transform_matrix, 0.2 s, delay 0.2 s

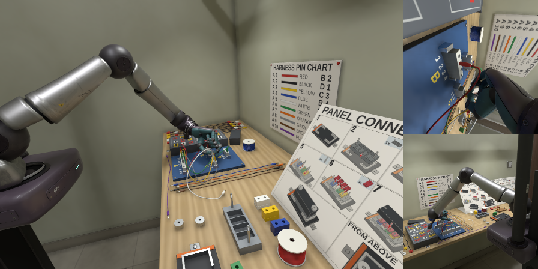R 609 183 55, 0 -81 -58, 100 0 0, 0, tips 17 37 106, 19 56 110, 6 45 62, -10 44 55, -22 42 51. Base. Camera 482 -495 405, 13 93 -35, 98 -18 -12
matrix: 0.000 1.000 0.000 0.609 0.580 0.000 -0.815 0.183 -0.815 0.000 -0.580 0.055; gripper: 0.000; thumb: 0.017 0.037 0.106; index: 0.019 0.056 0.110; middle: 0.006 0.045 0.062; ring: -0.010 0.044 0.055; little: -0.022 0.042 0.051
base: 0.000 0.000 0.000

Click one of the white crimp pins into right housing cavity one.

matrix: 0.001 1.000 0.000 0.613 0.616 0.000 -0.788 0.176 -0.788 0.001 -0.616 0.066; gripper: 0.004; thumb: 0.017 0.033 0.106; index: 0.018 0.062 0.108; middle: 0.006 0.043 0.072; ring: -0.010 0.041 0.062; little: -0.022 0.040 0.054
